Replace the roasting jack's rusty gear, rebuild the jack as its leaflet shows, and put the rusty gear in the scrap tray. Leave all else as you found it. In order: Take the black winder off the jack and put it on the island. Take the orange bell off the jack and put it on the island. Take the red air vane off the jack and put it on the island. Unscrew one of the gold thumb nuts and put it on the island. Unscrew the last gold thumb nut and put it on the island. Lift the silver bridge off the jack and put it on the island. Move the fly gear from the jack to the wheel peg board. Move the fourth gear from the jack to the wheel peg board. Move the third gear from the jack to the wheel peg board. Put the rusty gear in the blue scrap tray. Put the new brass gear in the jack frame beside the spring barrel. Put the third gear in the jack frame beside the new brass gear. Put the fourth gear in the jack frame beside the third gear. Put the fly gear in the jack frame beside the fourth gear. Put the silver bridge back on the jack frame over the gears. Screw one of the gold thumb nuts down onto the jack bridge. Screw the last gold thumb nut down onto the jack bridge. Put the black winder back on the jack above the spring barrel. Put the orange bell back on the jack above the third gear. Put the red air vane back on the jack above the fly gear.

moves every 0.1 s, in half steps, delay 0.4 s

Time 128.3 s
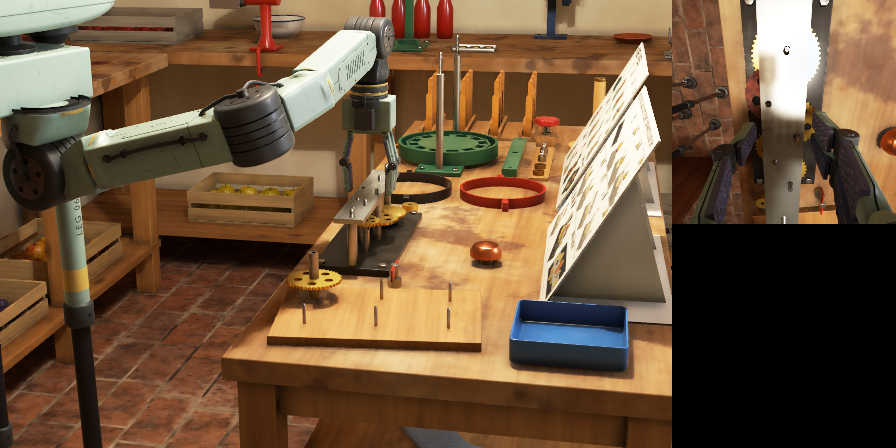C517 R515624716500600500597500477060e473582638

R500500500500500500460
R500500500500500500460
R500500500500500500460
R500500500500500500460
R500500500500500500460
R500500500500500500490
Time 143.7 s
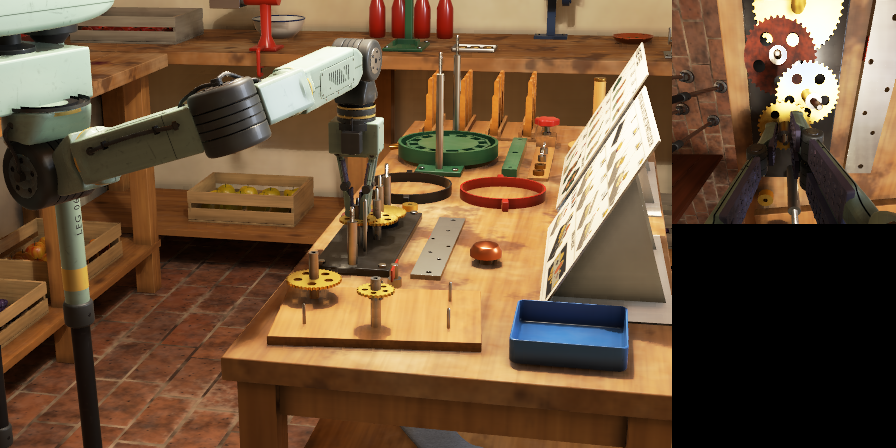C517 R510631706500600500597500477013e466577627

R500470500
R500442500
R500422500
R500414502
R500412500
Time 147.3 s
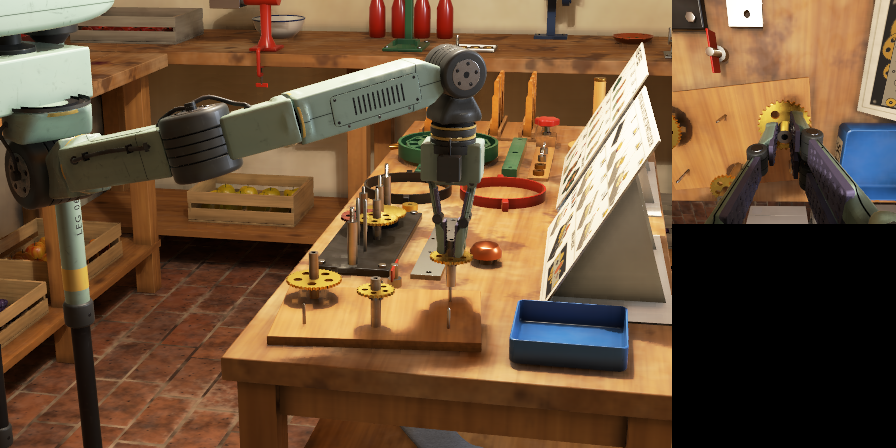C517 R542625637500600500597500477013e457582613

R500514500
R500526500
R500528500
R500522500
R500512500
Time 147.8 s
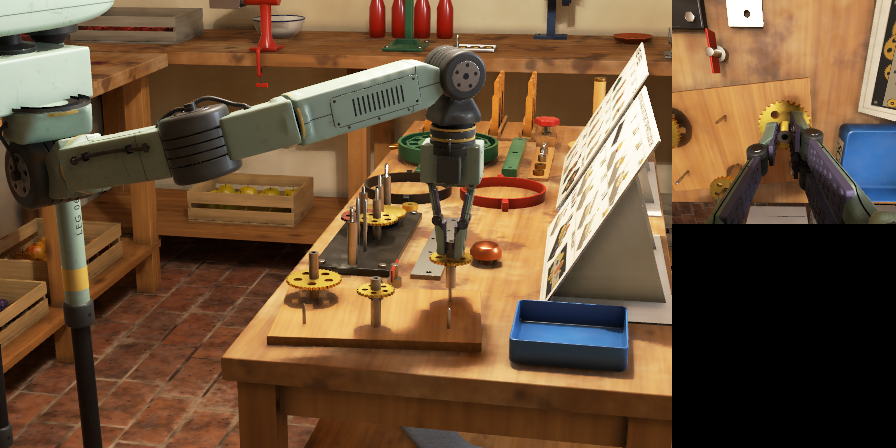C517 R542626638500600500597500477013e457583613

hold
hold
R500504500500500500515
hold
hold
hold
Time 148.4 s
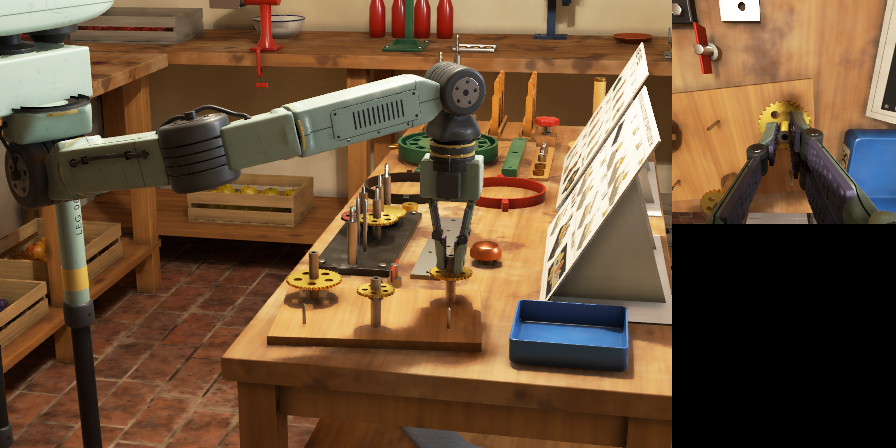C517 R542631638500600500597500477013e457585612

hold
hold
R500482500
R500454500
R497436512
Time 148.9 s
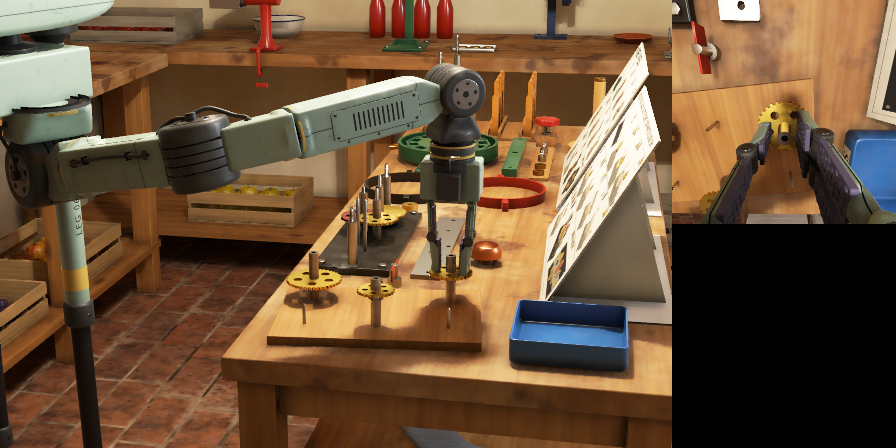C517 R542632638500600500597500477028e457585612

R488434535
R480446561
R474460584
R470474596
R469482600
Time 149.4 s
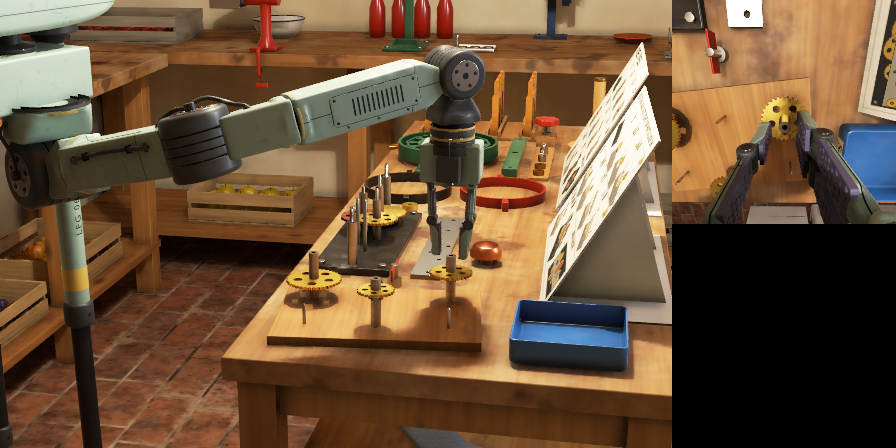C517 R542623638500600500597500477028e457581613

R467488604
R467494604
R467496604
R467500602
R467502604
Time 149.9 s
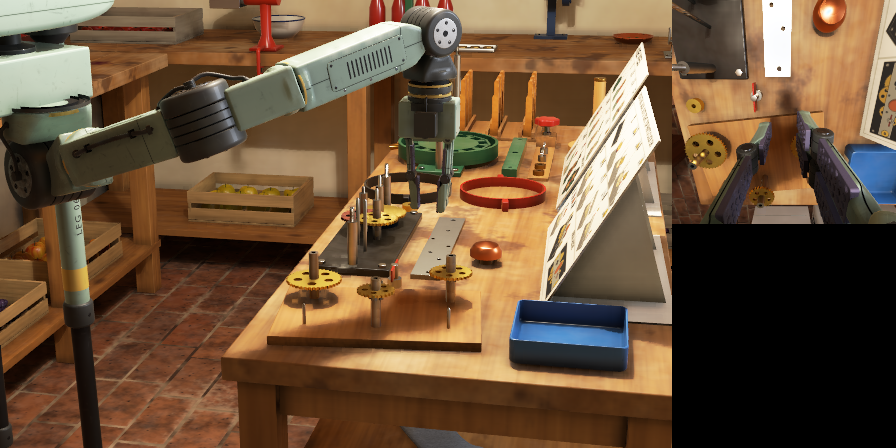C517 R535613660500600500597500477028e458575618

R467506604
R469512600
R469518602
R474526584
R480536559
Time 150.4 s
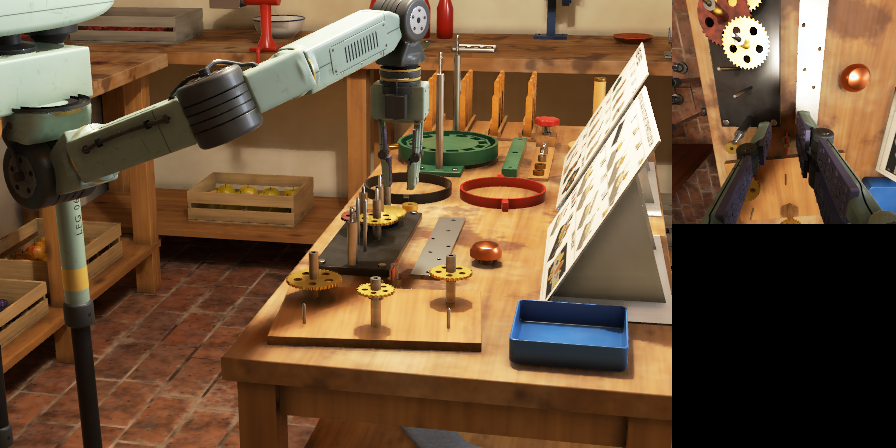C517 R526613688500600500597500477028e464572627

R490552533
R497562512
R500562502
R500548498
R500530500
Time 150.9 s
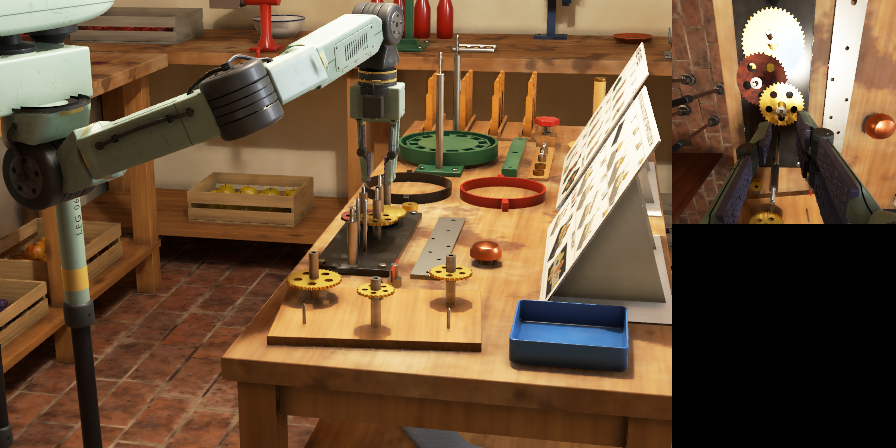C517 R518619712500600500597500477028e470573637

hold
R500502500
hold
hold
R500500500500500500472
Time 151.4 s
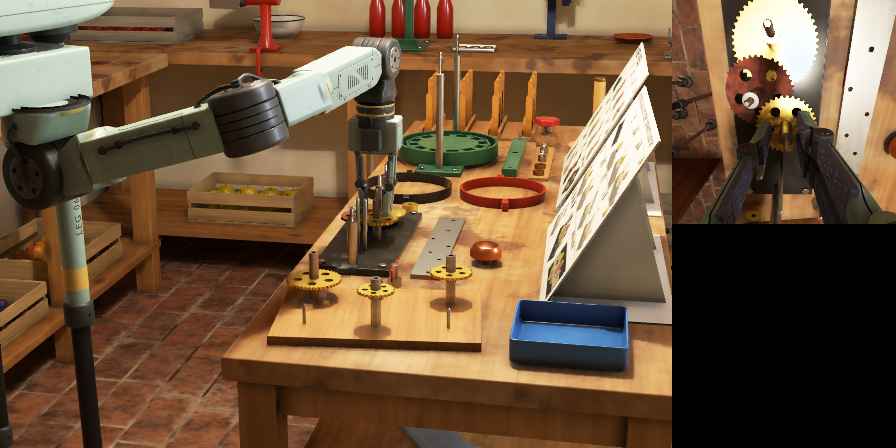C517 R518632713500600500597500477028e471579636

hold
hold
hold
hold
hold
hold
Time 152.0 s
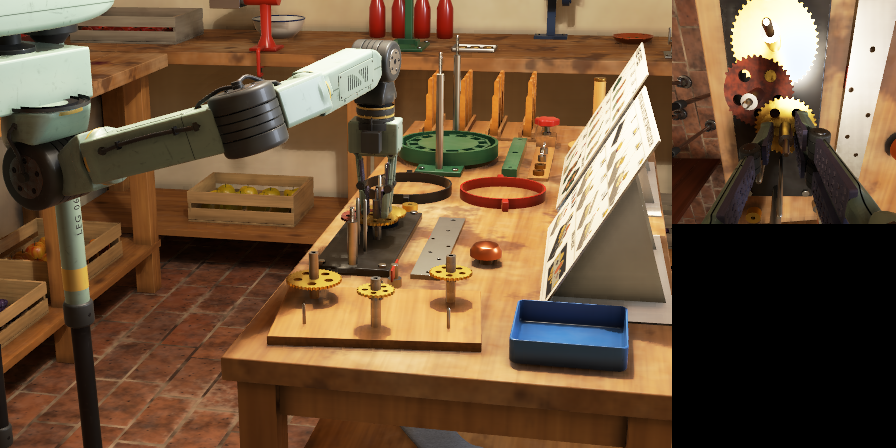C517 R518633713500600500597500477020e471579636

hold
R498482500
R498452500
R498426500
R500412500
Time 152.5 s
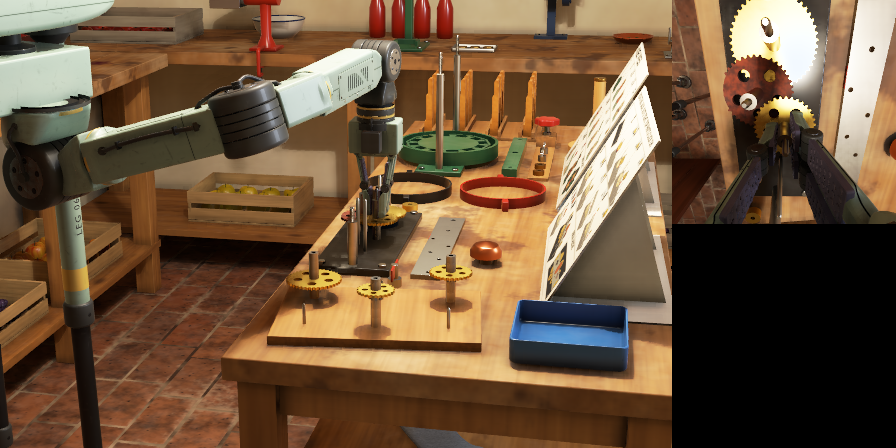C517 R518633713500600500597500477012e471579636

R500406500
R498404500
R499406488
R500408466
R500424440
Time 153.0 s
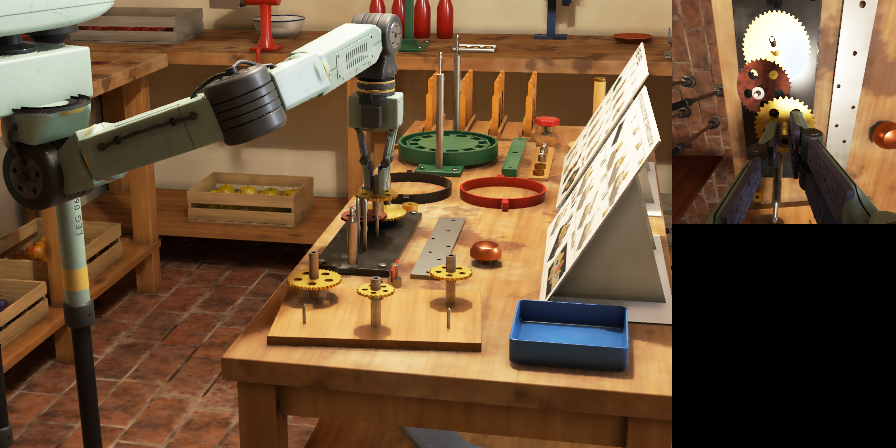C517 R518619713500600500597500477012e470573638

R500450414
R499476396
R499500392
R499516394e467524430
R499526394
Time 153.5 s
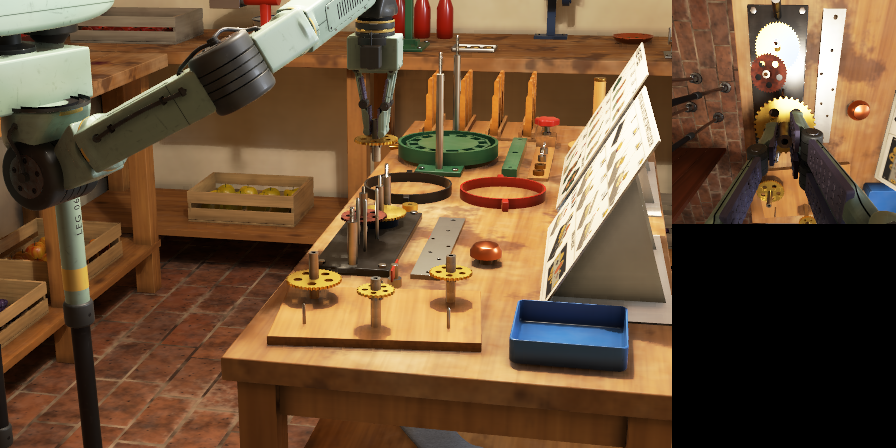C517 R518595707500600500597500477012e465563639

R501536394
R499540400
R500546404
R498552406
R498558410
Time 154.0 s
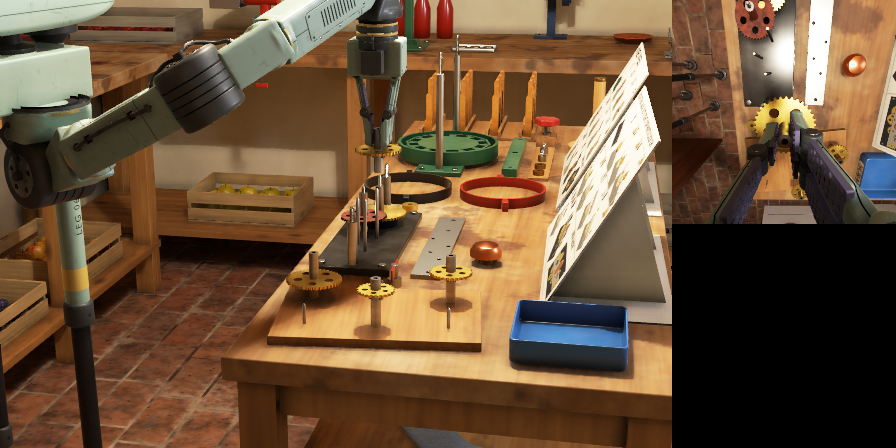C517 R518596678500600500597500477012e456566620

R500566416e455516459
R499568430e460510467
R499558456
R499542478
R499520492
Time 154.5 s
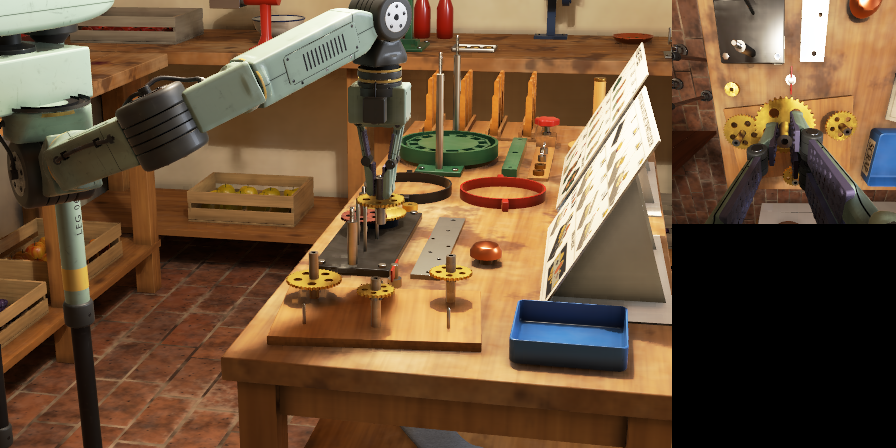C517 R518609652500600500597500477012e445576605

hold
hold
R500506502
R500514502
R498518502
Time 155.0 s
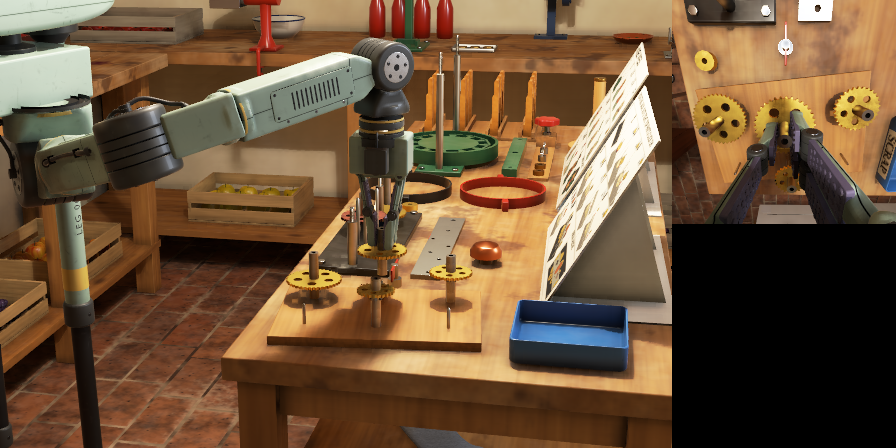C517 R518623641500600500597500477012e439580599

R500516500
hold
R500502500
hold
hold
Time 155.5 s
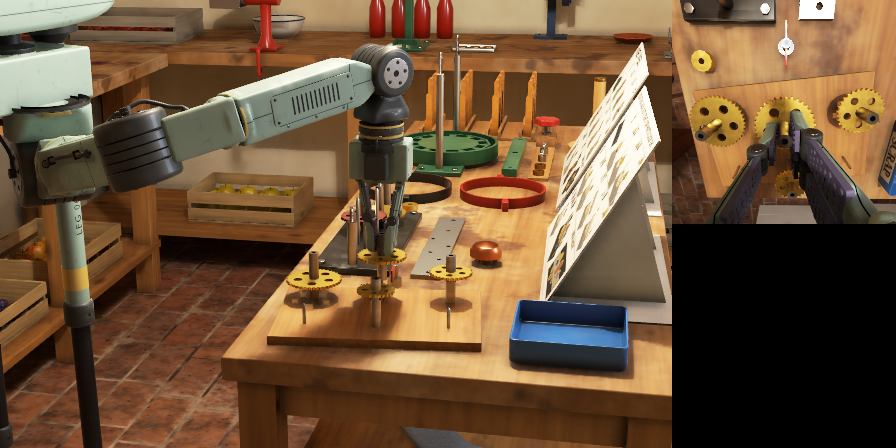C517 R517625641500600500597500477012e439581598

R500514500
R500526500
R500528500
R500522500
hold
hold
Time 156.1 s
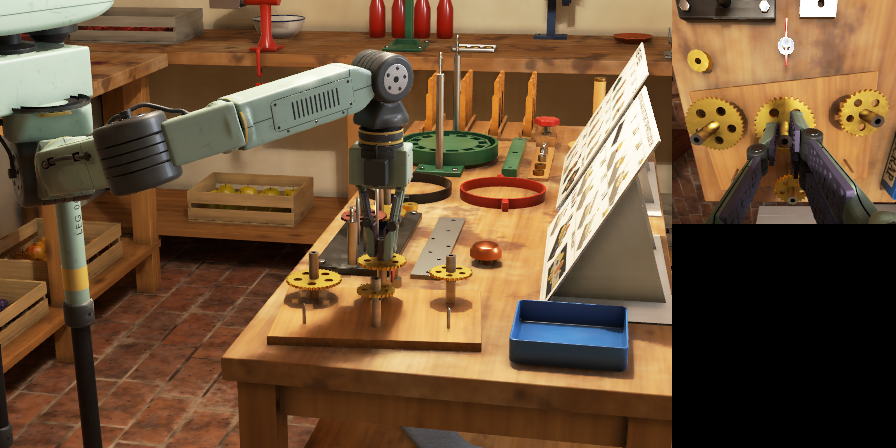C517 R517628641500600500597500477012e439582598

R500500500
hold
hold
hold
R500502500500500500516
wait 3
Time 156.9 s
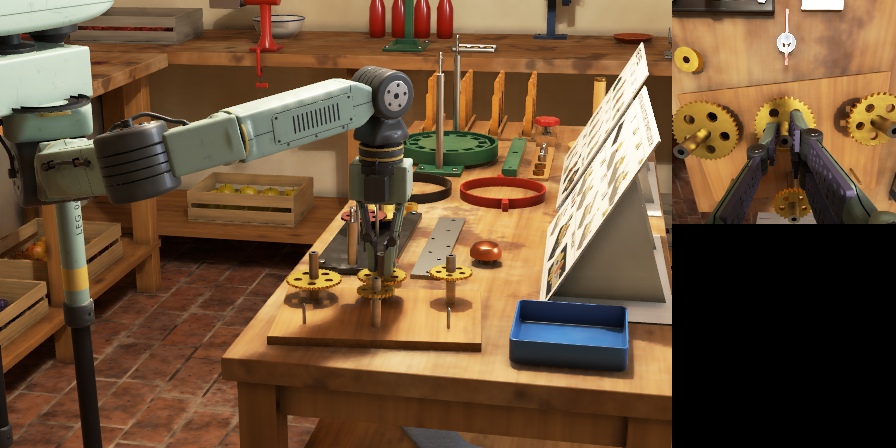C517 R517633641500600500597500477012e439584597

hold
hold
R500484500
R500456500
R503430508
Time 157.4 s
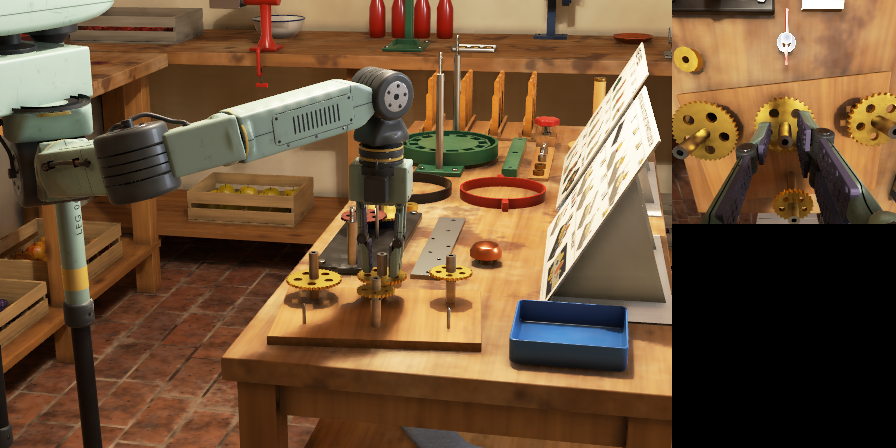C517 R517633641500600500597500477029e439585597

R505418522
R511424545
R515438573
R514456593
R513468601
